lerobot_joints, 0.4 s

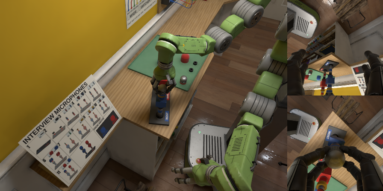R joints -43 33 14 65 121 147 138, 473 169 229, 0 0 -100, 90 43 0, 19, tips 19 -17 145, 18 17 146, -18 16 146, -18 -16 146. L joints 69 -5 51 56 132 165 -103, 305 503 179, 26 -43 -87, 85 52 0, 126, tips 18 74 147, 18 -74 147, -18 -74 147, -18 74 147. Torso joints 841. Base. Camera 435 830 946, 12 -64 -76, -98 -20 0
{"right_j1.pos": -43.0, "right_j2.pos": 32.7, "right_j3.pos": 14.5, "right_j4.pos": 65.3, "right_j5.pos": 120.8, "right_j6.pos": 146.8, "right_j7.pos": 138.4, "right_grip.pos": 15, "right_thumb_x.pos": 18.5, "right_thumb_y.pos": -17.3, "right_thumb_z.pos": 145.3, "right_index_x.pos": 18.4, "right_index_y.pos": 17.4, "right_index_z.pos": 145.6, "right_middle_x.pos": -18.4, "right_middle_y.pos": 16.3, "right_middle_z.pos": 145.9, "right_ring_x.pos": -18.4, "right_ring_y.pos": -16.0, "right_ring_z.pos": 146.0, "left_j1.pos": 69.1, "left_j2.pos": -4.8, "left_j3.pos": 51.2, "left_j4.pos": 55.5, "left_j5.pos": 131.6, "left_j6.pos": 165.1, "left_j7.pos": -103.4, "left_grip.pos": 100, "left_thumb_x.pos": 18.4, "left_thumb_y.pos": 74.0, "left_thumb_z.pos": 146.6, "left_index_x.pos": 18.4, "left_index_y.pos": -74.1, "left_index_z.pos": 146.5, "left_middle_x.pos": -18.4, "left_middle_y.pos": -74.1, "left_middle_z.pos": 146.5, "left_ring_x.pos": -18.4, "left_ring_y.pos": 74.1, "left_ring_z.pos": 146.5, "t1.pos": 841.4, "forward.pos": 0.0, "left.pos": 0.0, "turn_left.pos": 0.0}

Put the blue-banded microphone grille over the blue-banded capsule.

{"right_j1.pos": -43.0, "right_j2.pos": 33.1, "right_j3.pos": 14.1, "right_j4.pos": 65.3, "right_j5.pos": 120.6, "right_j6.pos": 146.9, "right_j7.pos": 141.1, "right_grip.pos": 3, "right_thumb_x.pos": 17.5, "right_thumb_y.pos": -10.3, "right_thumb_z.pos": 143.3, "right_index_x.pos": 20.4, "right_index_y.pos": 7.4, "right_index_z.pos": 142.6, "right_middle_x.pos": -16.4, "right_middle_y.pos": 6.2, "right_middle_z.pos": 142.9, "right_ring_x.pos": -16.4, "right_ring_y.pos": -5.1, "right_ring_z.pos": 143.0, "left_j1.pos": 69.1, "left_j2.pos": -4.7, "left_j3.pos": 51.2, "left_j4.pos": 55.5, "left_j5.pos": 131.6, "left_j6.pos": 165.1, "left_j7.pos": -103.4, "left_grip.pos": 100, "left_thumb_x.pos": 18.4, "left_thumb_y.pos": 74.0, "left_thumb_z.pos": 146.6, "left_index_x.pos": 18.4, "left_index_y.pos": -74.1, "left_index_z.pos": 146.5, "left_middle_x.pos": -18.4, "left_middle_y.pos": -74.1, "left_middle_z.pos": 146.5, "left_ring_x.pos": -18.4, "left_ring_y.pos": 74.1, "left_ring_z.pos": 146.5, "t1.pos": 841.4, "forward.pos": 0.1, "left.pos": 0.1, "turn_left.pos": 0.0}
